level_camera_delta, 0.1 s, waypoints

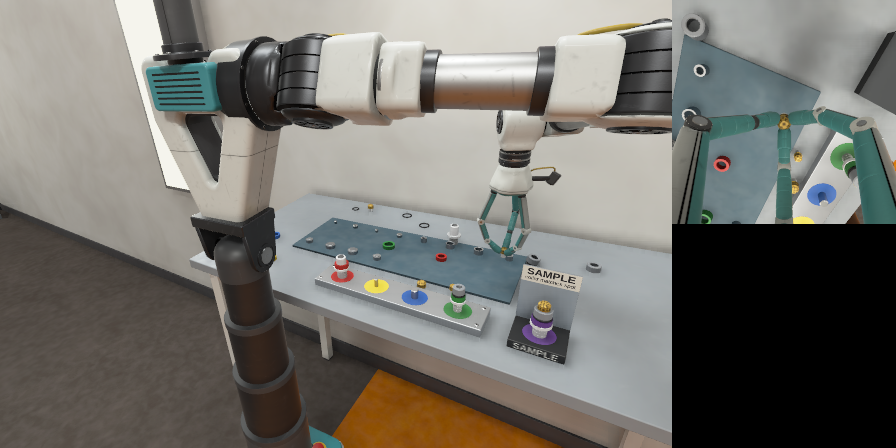R 352 449 763, 1 100 0, -65 1 -76, 9, tips 0 -11 197, 10 6 198, -8 5 197. Base. Camera 561, -3 42 91, 100 8 0

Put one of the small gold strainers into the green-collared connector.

R416493449500500501508t500518493i475484487m525486488 B500500500
